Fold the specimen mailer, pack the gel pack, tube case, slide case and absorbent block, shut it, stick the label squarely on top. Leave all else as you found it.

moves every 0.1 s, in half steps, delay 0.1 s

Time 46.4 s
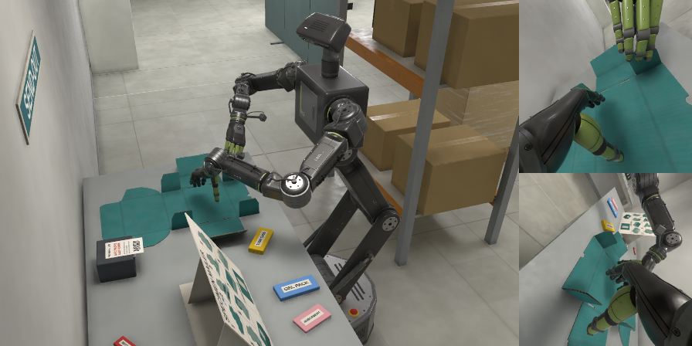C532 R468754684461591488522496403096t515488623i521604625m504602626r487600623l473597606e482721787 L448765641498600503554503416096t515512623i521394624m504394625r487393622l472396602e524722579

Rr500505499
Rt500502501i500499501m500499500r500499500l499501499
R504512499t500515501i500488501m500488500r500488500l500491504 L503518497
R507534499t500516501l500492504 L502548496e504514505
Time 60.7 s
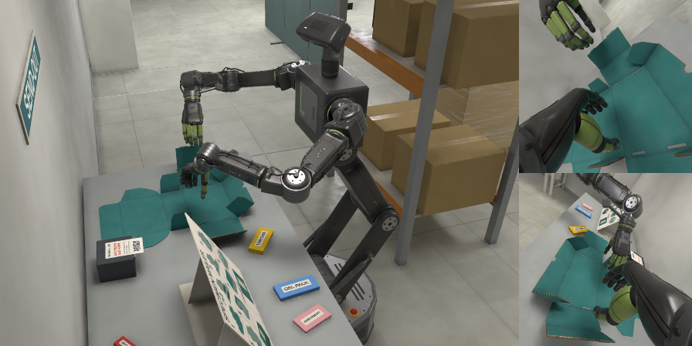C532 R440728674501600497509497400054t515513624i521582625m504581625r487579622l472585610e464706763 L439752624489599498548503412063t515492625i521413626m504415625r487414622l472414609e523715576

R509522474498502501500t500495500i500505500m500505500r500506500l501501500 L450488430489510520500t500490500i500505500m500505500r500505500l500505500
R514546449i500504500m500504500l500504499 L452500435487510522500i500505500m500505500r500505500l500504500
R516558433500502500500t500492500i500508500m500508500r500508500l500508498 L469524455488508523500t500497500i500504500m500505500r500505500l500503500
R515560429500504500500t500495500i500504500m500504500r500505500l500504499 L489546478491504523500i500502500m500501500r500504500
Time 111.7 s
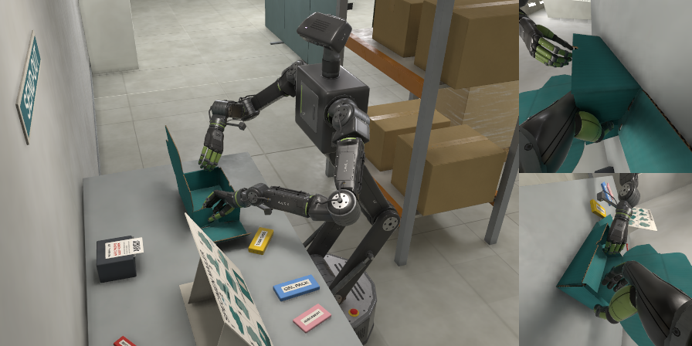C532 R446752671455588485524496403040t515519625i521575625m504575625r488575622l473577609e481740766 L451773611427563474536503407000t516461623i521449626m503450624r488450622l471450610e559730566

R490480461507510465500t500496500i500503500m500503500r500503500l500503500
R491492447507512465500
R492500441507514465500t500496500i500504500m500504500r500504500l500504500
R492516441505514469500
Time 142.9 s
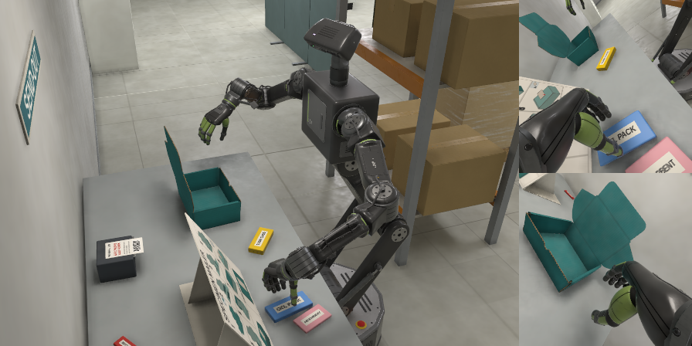C532 R452737692477597493435479427062t515509624i521586626m504586625r487586622l472588609e502733776 L512766520499600501549502413047t515502626i521440624m504439625r488442622l472440610e579706539

L503500500500502500500t500504498i500501501m500503501r500505500l500506500
Lt500509498i500499502m500502502l500506500
Lt500508498i500500502m500503501r500505500
Lt500501499i500503501m500505500r500503500
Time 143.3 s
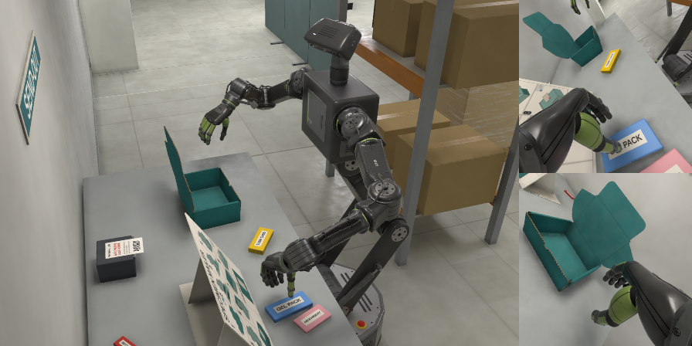C532 R452737692477597493435479427062t515509624i521586626m504586625r487586622l472588609e502733776 L511765522499600501551502414043t515501625i521443625m504443626r488446622l472446610e581705539

Li500505500m500505500
L503496503t500498500i500506500m500505500r500501500
Lt500497500
Lt500497500
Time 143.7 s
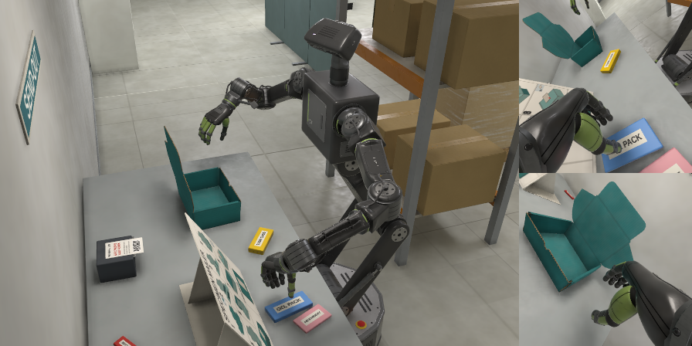C532 R452737692477597493435479427062t515509624i521586626m504586625r487586622l472588609e502733776 L511765522499600501551502414036t515499625i521448626m504449625r488449622l472447610e581705539

hold
Lt500495500
Lt500492500
Lt500487500
Lt500483500
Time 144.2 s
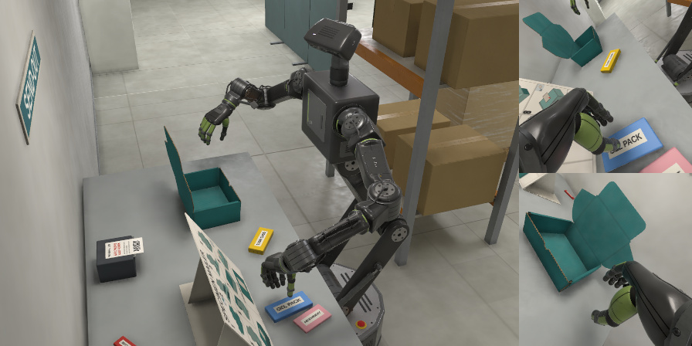C532 R452737692477597493435479427062t515509624i521586626m504586625r487586622l472588609e502733776 L511765521499600501551502414029t515493625i521450626m504450625r488449622l472447610e581705539

Lt500484500
Lt500486500
Lt500488500
L499498496t500498500i500486500m500487500r500484500l500485500
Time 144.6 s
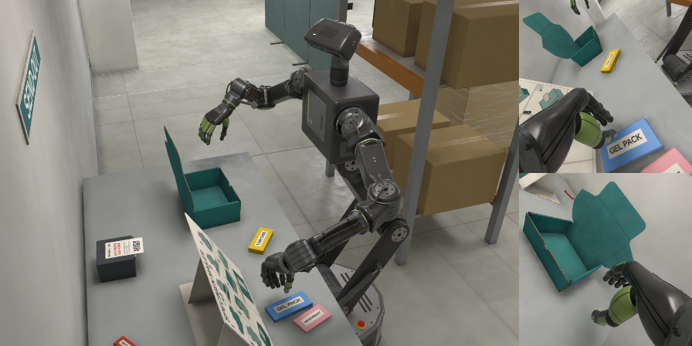C532 R452737692477597493435479427062t515509624i521586626m504586625r487586622l472588609e502733776 L511765522499600501551502414010t515475625i521450626m504450625r488449622l472447610e581705539

L496498480t500514500i500471501m500474501r500473500l500477500
L494500466t500527499i500461500m500462500r500466500l499471500
L493502461500502500500t500529499i500470499m500471500r500474501l498473498
L493502461i500481498m500481499r500483500l500482497
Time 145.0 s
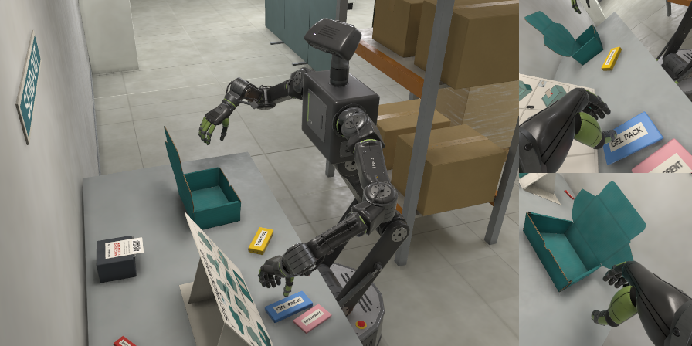C532 R452737692477597493435479427062t515509624i521586626m504586625r487586622l472588609e502733776 L511765517499600502551502414044t515483625i521424627m504425626r487424622l472424610e577707539

L493500461497502500500i500491499m500490499r500489499l502491497
L495506470497502500500l502494498
L498520486l501497499
L500532497
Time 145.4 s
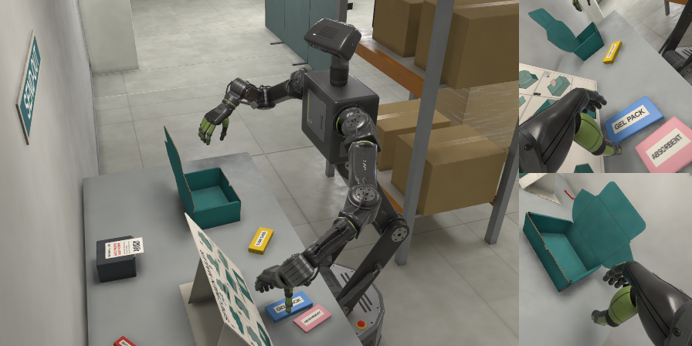C532 R452737692477597493435479427062t515509624i521586626m504586625r487586622l472588609e502733776 L509766509499600502549502413083t515502624i521404625m504405625r487405622l473406607e565709541

L501536502l500499500
L503532503
L503526503
L503518503
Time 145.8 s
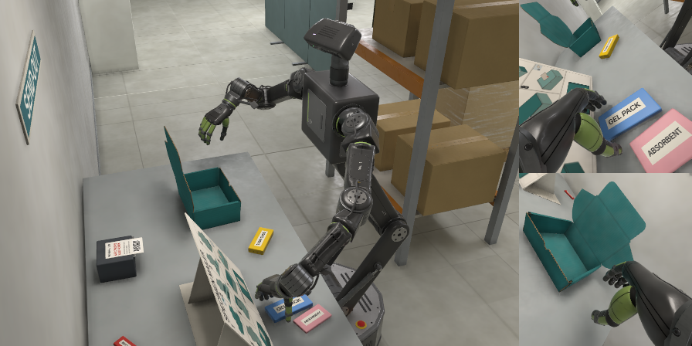C532 R452737692477597493435479427062t515509624i521586626m504586625r487586622l472588609e502733776 L509774508499600501549502413084t515503624i521404625m504404625r487404622l473404607e562712542

hold
L500498503
hold
hold
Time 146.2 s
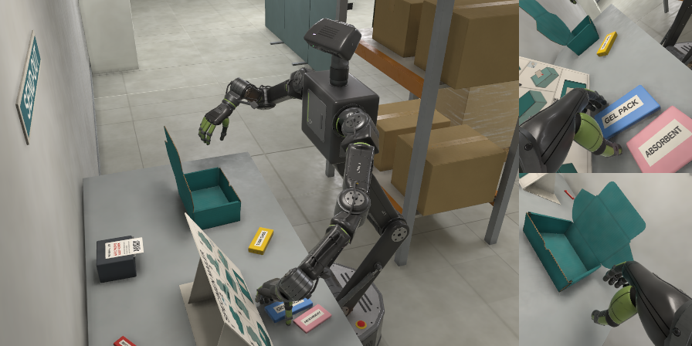C532 R452737692477597493435479427062t515509624i521586626m504586625r487586622l472588609e502733776 L509777508499600501549502413084t515503624i521404625m504404625r487404622l473404607e560713543

L501502502t500497500i500501500m500501500r500503500l500501501
L501504502t500491501i500504500m500502500r500506500l500504502
Lt500494500i500505500m500505500
Lt500494500i500505500m500505500r500505500l500503501
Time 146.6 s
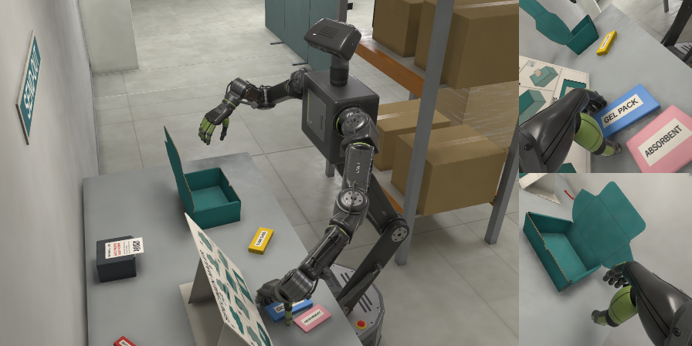C532 R452737692477597493435479427062t515509624i521586626m504586625r487586622l472588609e502733776 L509777508499600501549501413079t515500624i521406625m504405625r487408622l473406608e560713543

L501500504t500495500i500505500m500505500r500505500l500505501
Lt500494500i500505500m500505500r500505500l499505501
Li500505500m500505500r500505500l499503500
Lt500494500i500505500m500505500r500505500l499499499
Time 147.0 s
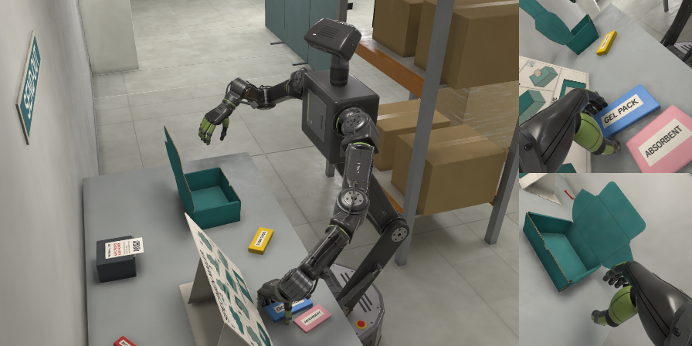C532 R452737692477597493435479427062t515509624i521586626m504586625r487586622l472588609e502733776 L509777508499600501549501413069t515496624i521413625m504412625r487414621l473416611e560713543

Lt500494500i500505500m500505500r500505500l499497498
Lt500494500i500505500m500505500r500505500
Lt500494500i500505500m500505500r500505500l499497498
Lt500493500i500505500m500505500r500505500l499492498
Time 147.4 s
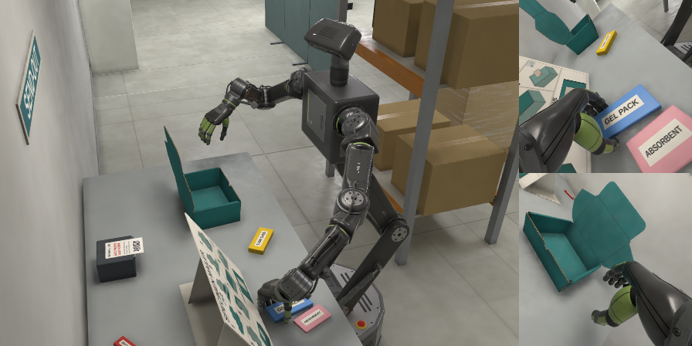C532 R452737692477597493435479427062t515509624i521586626m504586625r487586622l472588609e502733776 L509777508499600501549501413059t515492624i521419625m504418625r487420622l473418611e560713543

Li500505500m500505500r500505500
Lt500499500i500501500m500505500r500499500
Lt500497500m500499500r500501500
Lt500489500i500504500m500501500
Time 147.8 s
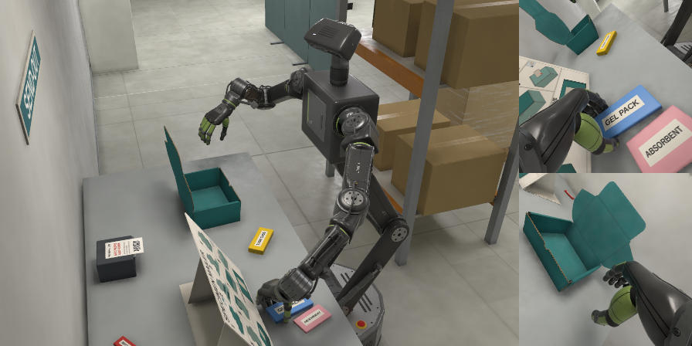C532 R452737692477597493435479427062t515509624i521586626m504586625r487586622l472588609e502733776 L509777509499600501549501413055t515492624i521421625m504422625r487422622l472410609e560713543

L501494502t501482499i500507499m500502499
L499456508t501479498i500509499m500504499r500502500
L496418520501496502500t501481498i500510499m500505499r500503499
L485420541500486500500t500482498e569464483
L472444566500478500500t500483498e569466488
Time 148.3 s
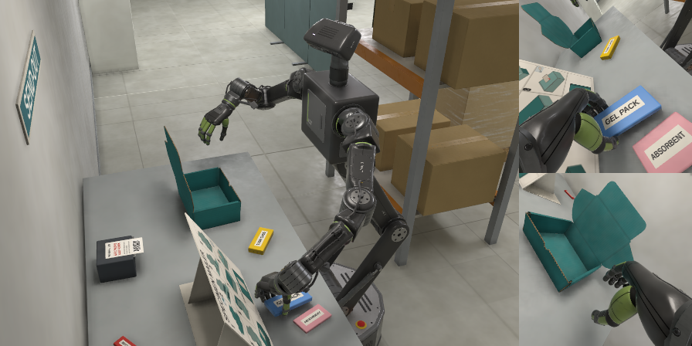C532 R452737692477597493435479427062t515509624i521586626m504586625r487586622l472588609e502733776 L508769510499600501550502414053t515489624i521421626m504421625r487422622l472410609e566710541

L462460585501474502500e560476493
L459466593503470500500
L454470597503468500500
L454470597501466502500
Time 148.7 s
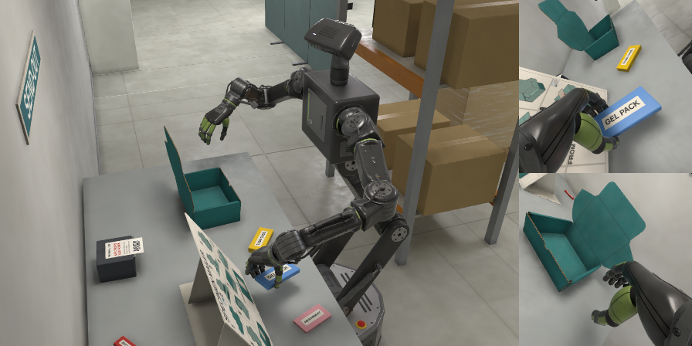C532 R452737692477597493435479427062t515509624i521586626m504586625r487586622l472588609e502732776 L500760526499600501566501424053t515489624i521421626m504421625r487422621l472410609e579704539

L454470597501468502500
L456470596501468502500
L454470597501468502500
L456470596501468502500
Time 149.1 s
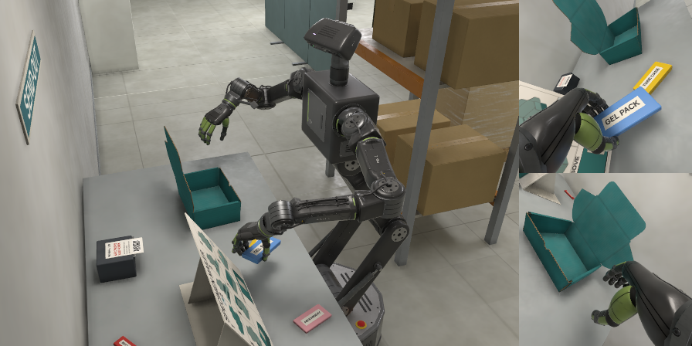C532 R452737692477597493435479427062t515509624i521586626m504586625r487586622l472588609e502732776 L490754546499600500582501443053t515489624i521421626m504421625r487422621l472410609e583702539

L455470594501468502500
L455472594501468502500
L455474594501468502500e440512504
L456476596500466500500
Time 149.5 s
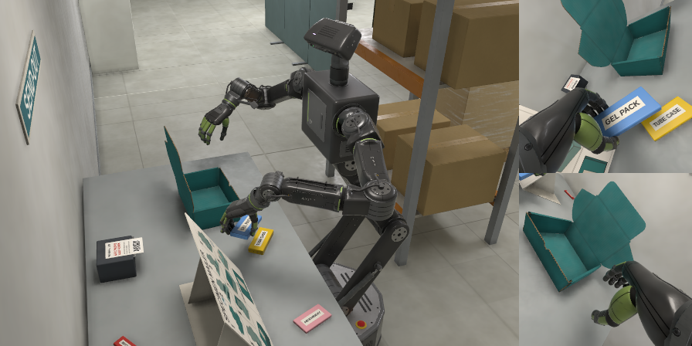C532 R452737692477597493435479427062t515509624i521586626m504586625r487586622l472588609e502732776 L480749566498600500593502464053t515489624i521421626m504421625r487422621l472410609e576705539

L457484597500466500500
L460494598501468502500
L460500598501468502500
L460504598500468500500
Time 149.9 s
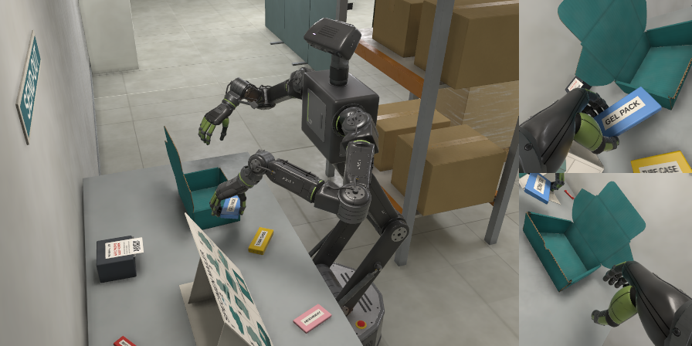C532 R452737692477597493435479427062t515509624i521586626m504586625r487586622l472588609e502732776 L470746587498600500599502487053t515489624i521421626m504421625r487422621l472410609e558709542

L460504598500468500500e392526556
L460504598501466502500e393520566
L460506598501468502500
L460506598500468500500
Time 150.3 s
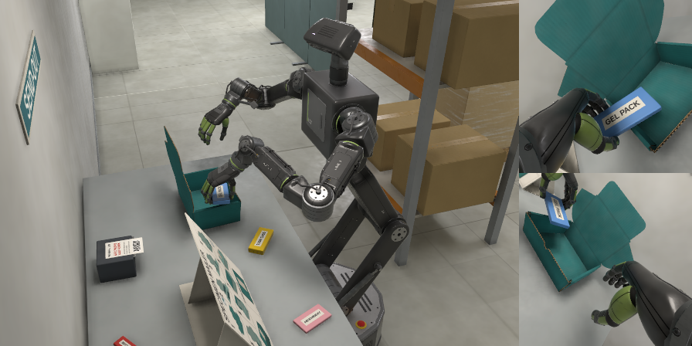C532 R452737692477597493435479427062t515509624i521586626m504586625r487586622l472588609e502733776 L460747608498600499599502512053t515489624i521421626m504421625r487422621l472410609e535715554

L463504592500470500500
L468504583500474500500
L480502554500482500500
L494498521501492502500
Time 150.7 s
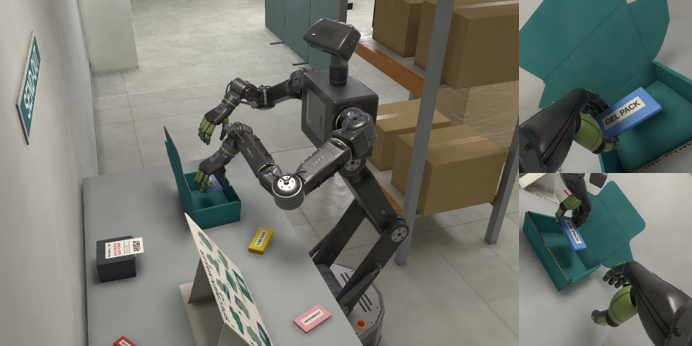C532 R452737692477597493435479427062t515509624i521586626m504586625r487586622l472588609e502733776 L452749629499600499594502534053t515489624i521421626m504421625r487422621l472410609e516719574

Lt499483498r501502500
L505498496
hold
hold
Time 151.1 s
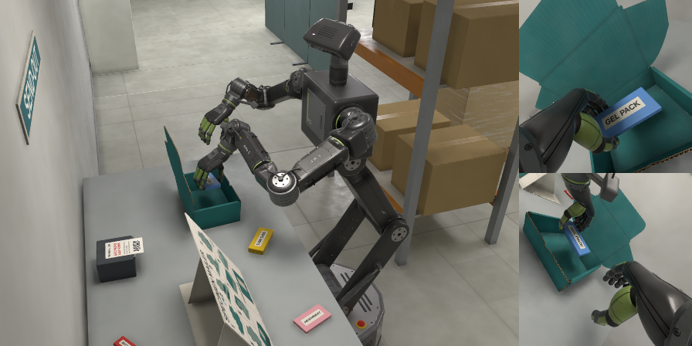C532 R452737692477597493435479427062t515509624i521586626m504586625r487586622l472588609e501733776 L451749631498600499593502537053t515489624i521421626m504421625r488422621l472410609e514719577

hold
L503498497
hold
hold
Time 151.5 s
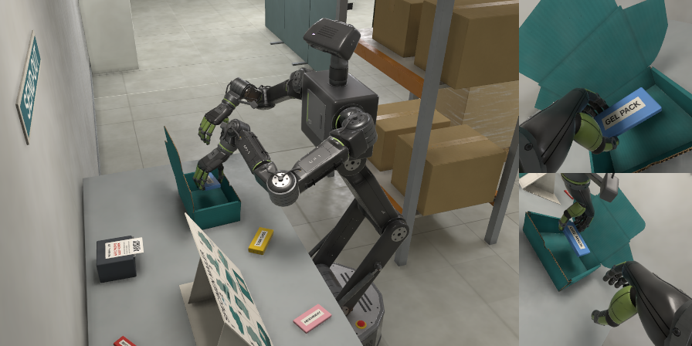C532 R452737692477597493435479427062t515509624i521586626m504586625r487586622l472588609e502733776 L451750632498600499593502537053t515489624i521421626m504421625r488422621l472410609e514719577

L502496499
hold
L502504499
L497528497e504506499
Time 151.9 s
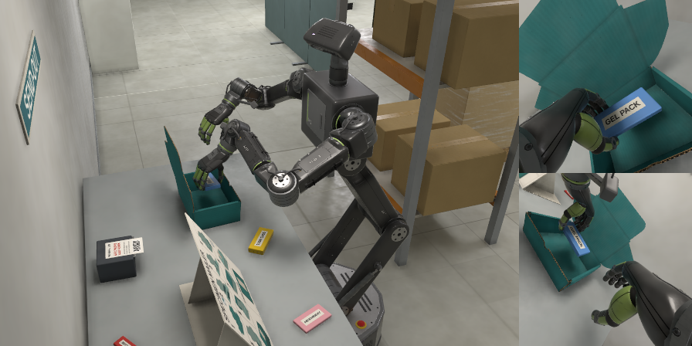C532 R452737692477597493435479427062t515509624i521586626m504586625r487586622l472588609e502733776 L451750631498600499593502537053t515489624i521421626m504421625r488422621l472410609e514719577

L495548497500502500500
L493556498
L495558497
L497558497
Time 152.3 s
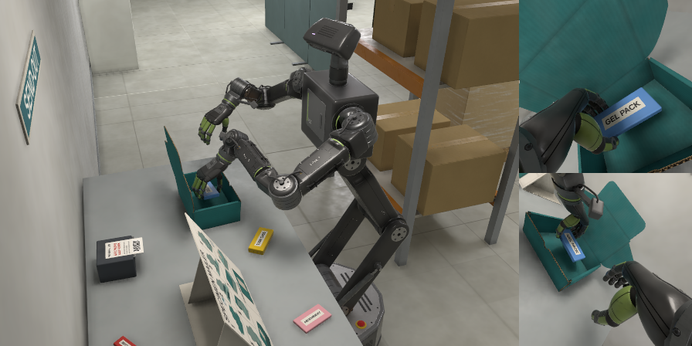C532 R452737692477597493435479427062t515509624i521586626m504586625r487586622l472588609e502732776 L449760631499600499593502536053t515489624i521421626m504421625r488422621l472410609e516723577

L500556497
L502548499
L500538500
L500530500e504508502
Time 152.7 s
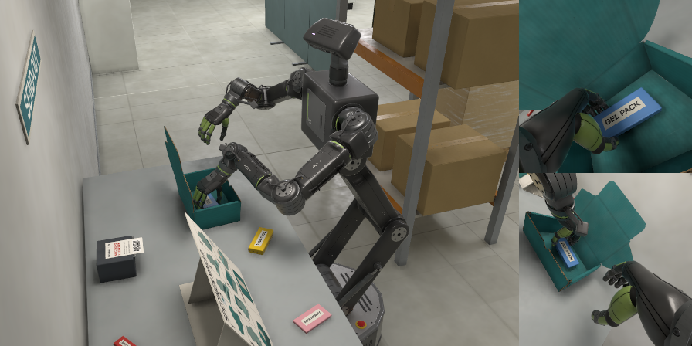C532 R452737692477597493435479427062t515509624i521586626m504586625r487586622l472588609e502732776 L448772631499600499593502536053t515489624i521421626m504421625r488422621l472410609e518728578

L502520499t500489499i499506499m500503499r500501500
L503508497t500497500i500501500m500501500
Lt500501500i500498500m500498500r500499500l500499499
Lt500503500i500496500m500496500r500496500l500497499
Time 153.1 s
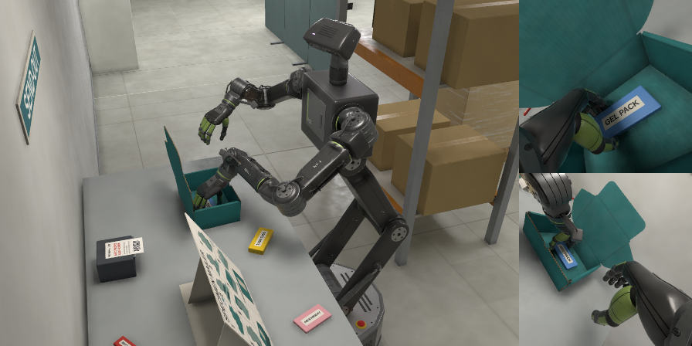C532 R452737692477597493435479427062t515509624i521586626m504586625r487586622l472588609e502732776 L448776631498600499593502536055t515490624i521421626m504421625r488421622l472410609e519730578

Lt500506500i500492500m500492500r500491500l500494497
Lt500509500i500490500m500490500r500489500l499493497
Lt500504500i500493500m500493500l500497499
Ll499501500
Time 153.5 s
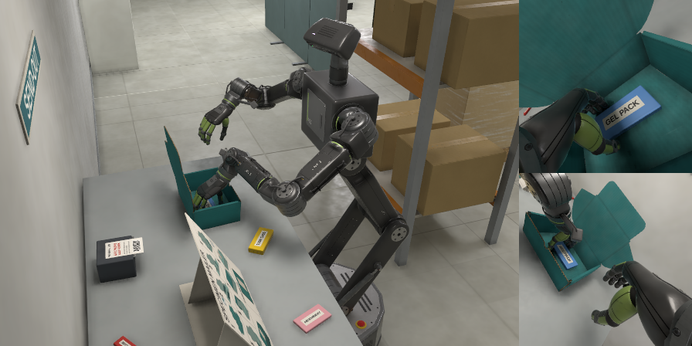C532 R452737692477597493435479427062t515509624i521586626m504586625r487586622l472588609e502732776 L448776631498600499593502536071t515498624i521411626m504412625r488411622l473407608e519730578

hold
hold
Ll500501501
hold
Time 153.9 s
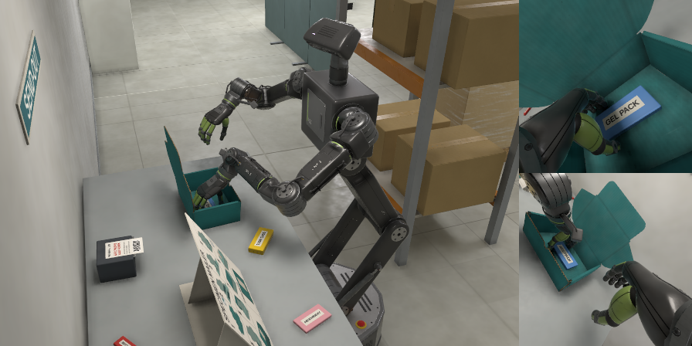C532 R452737692477597493435479427062t515509624i521586626m504586625r487586622l472588609e502732776 L448776631498600499593502536072t515497624i521410626m504410625r488409622l472408608e519730578

hold
L503496497l500499500
hold
hold
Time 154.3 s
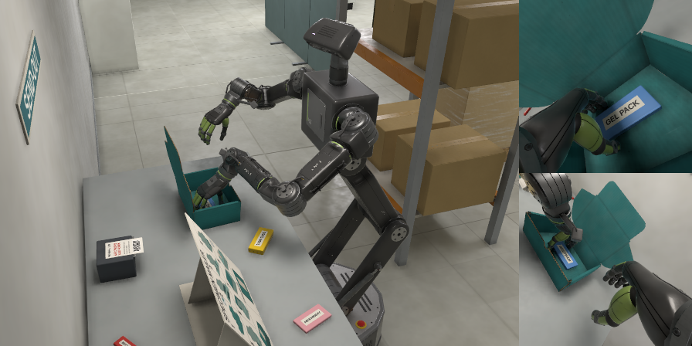C532 R452737692477597493435479427062t515509624i521586626m504586625r487586622l472588609e502732776 L448776630498600499593502536072t515497624i521410626m504410625r488409622l472408608e519730578

L504456499
L507412499
L513392500e481454487
L523400496500504500500m500499500e486452483
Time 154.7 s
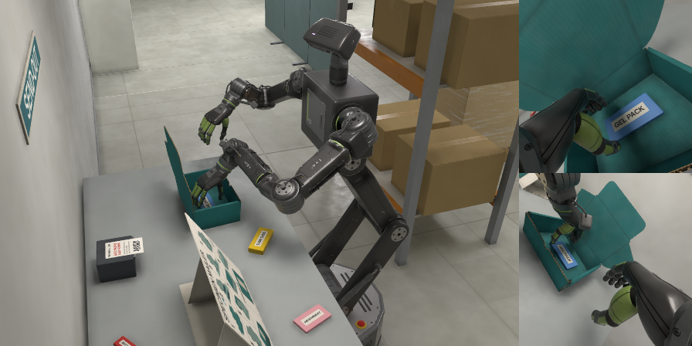C532 R452737692477597493435479427062t515509624i521586626m504586625r487586622l472588609e502732776 L449764631498600499593502536072t515497624i521410626m504410625r488409622l472408608e518727577

L543422476500512500500
L559450452500522500500t500501500i500499500r500499500
L570482434500528500500
L575504428500532497500m500499500l500498499
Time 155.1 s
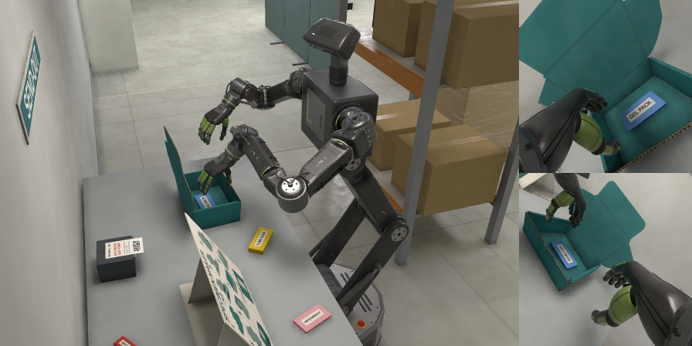C532 R452738692477597493435479427062t515509624i521586626m504586625r487586622l472588609e502733776 L458750624497600499597503525073t515497624i521409626m504409625r488409622l472408608e521719568

L577514426500532497500
L575516428500532500500i500499500m500499500r500499500
L573516429500532500500
L573516429500532500500t500501500m500499500l499496499
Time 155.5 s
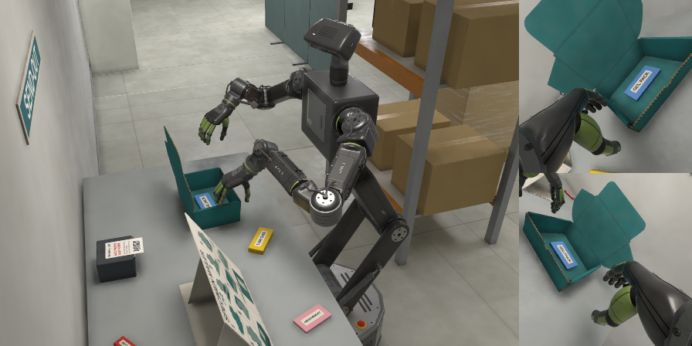C532 R452737692477597493435479427062t515509624i521586626m504586625r487586622l472588609e502733776 L475753608498600499600502501074t515498624i521409626m504408625r488408622l473409609e543718550

L572514427502532499500r500499500
L572514427502532499500i500499500m500499500
L569514433500530500500
L560512444500526500500
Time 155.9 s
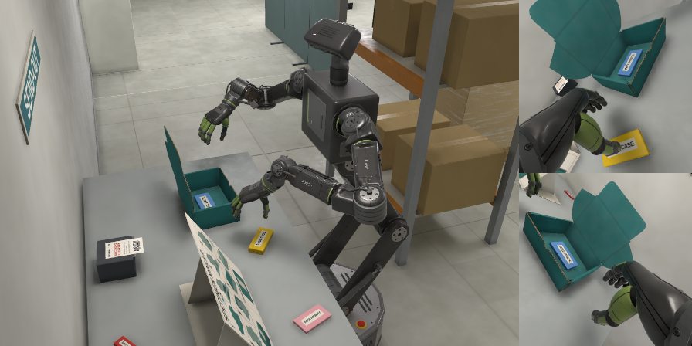C532 R452737692477597493435479427062t515509624i521586626m504586625r487586622l472588609e502733776 L490757592498600500597502477076t515499624i521408626m504408625r488407622l472406607e572709540

L534506466500516500500
hold
L501500502
hold
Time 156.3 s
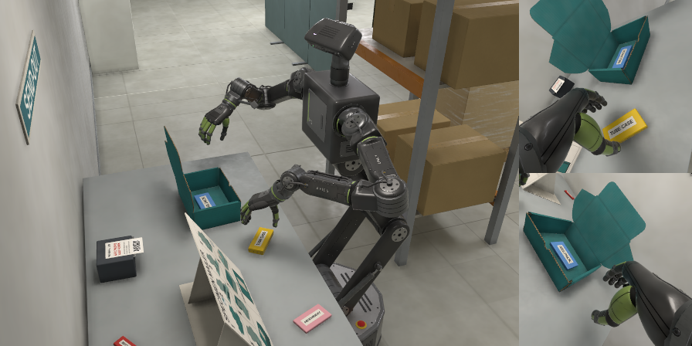C532 R452737692477597493435479427062t515509624i521586626m504586625r487586622l472588609e502733776 L496758586498600500595502467076t515499624i521407626m504407625r488407622l472406607e585702539

hold
hold
hold
hold
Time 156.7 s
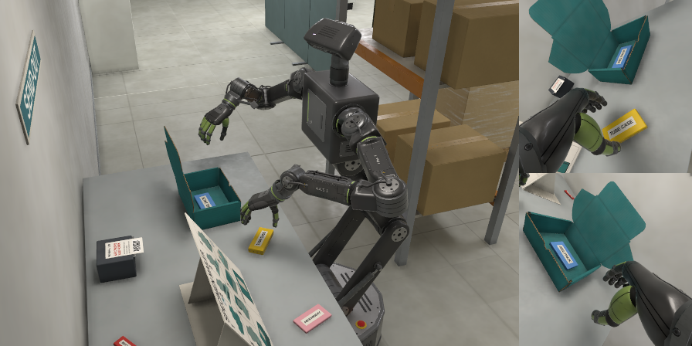C532 R452737692477597493435479427062t515509624i521586626m504586625r487586622l472588609e502733776 L496758586498600500595502468076t515499624i521407626m504407625r488407622l472406607e585702539

hold
L501520502500498500500
L501544502500496500500
L501554502500496500500
L500552500500496500500
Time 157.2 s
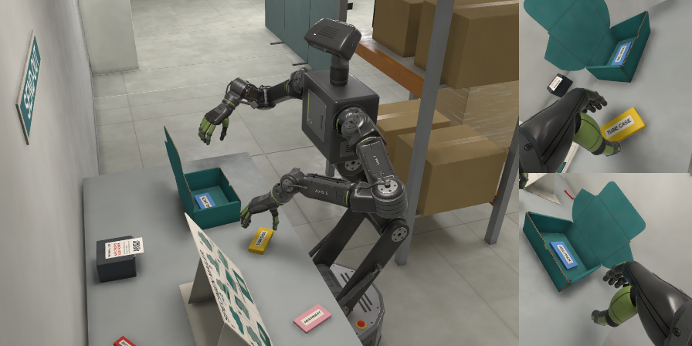C532 R452737692477597493435479427062t515509624i521586626m504586625r487586622l472588609e502733776 L496763586498600500595502469076t515499624i521407626m504407625r488407622l472406607e584703539

L500548500
L501542502e494510500
L504534502
L501524502
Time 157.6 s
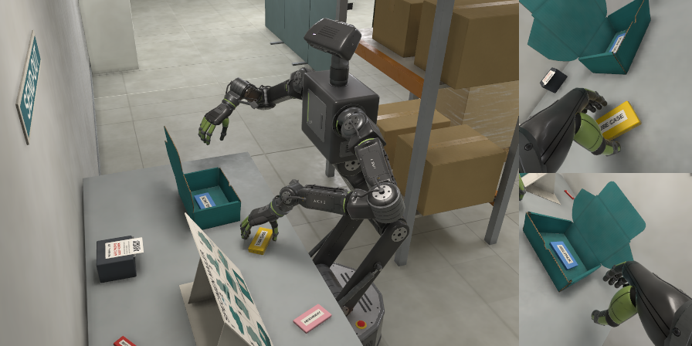C532 R452737692477597493435479427062t515509624i521586626m504586625r487586622l472588609e501733776 L496774586499600500596501470076t515499624i521407626m504407625r488407622l472406607e582707540

L501512502
L501502502501500502500
hold
hold
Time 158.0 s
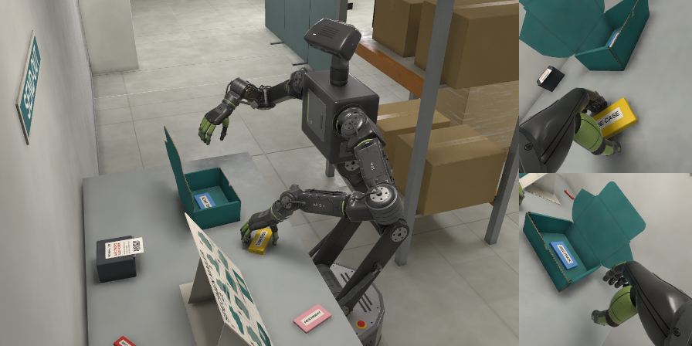C532 R452737692477597493435479427062t515509624i521586626m504586625r487586622l472588609e501733776 L496778586498600500595502470076t515499624i521407626m504407625r488407622l472406607e582708540

hold
hold
L500498500
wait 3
Lt500494500i500504500m500505500r500505500l500502501
hold
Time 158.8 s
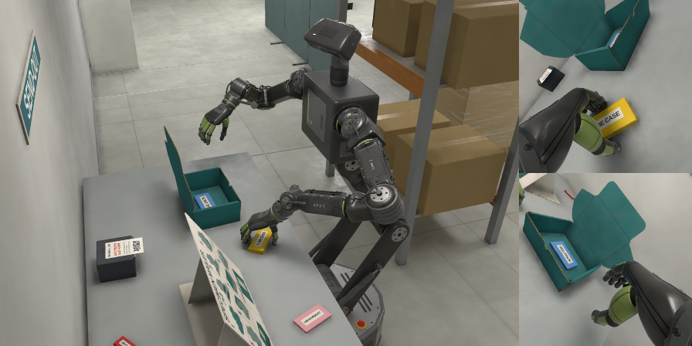C532 R452737692477597493435479427062t515509624i521586626m504586625r487586622l472588609e501733776 L496778586498600501596502471076t515499624i521407626m504407625r488407622l472406607e582708540

Lm500505500r500505500l500503501
Lt500495500i500504500m500505500r500505500l500504501
Lt500495500m500505500r500505500l500504501
Lt500495500i500504500m500505500r500505500l500507501
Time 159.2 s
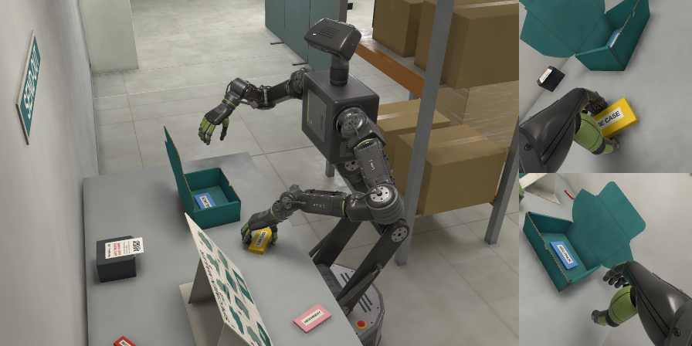C532 R452737692477597493435479427062t515509624i521586626m504586625r487586622l472588609e501733776 L496778586498600501596502470066t515493624i521412626m504413625r488413622l472409609e582708540

Lt500495500i500504500m500505500r500505500l500506500
Lt500495500i500504500m500505500r500505500l500505500
Li500504500m500505500r500505500l500504500
Lt500496500i500505500m500505500r500505500l500505500
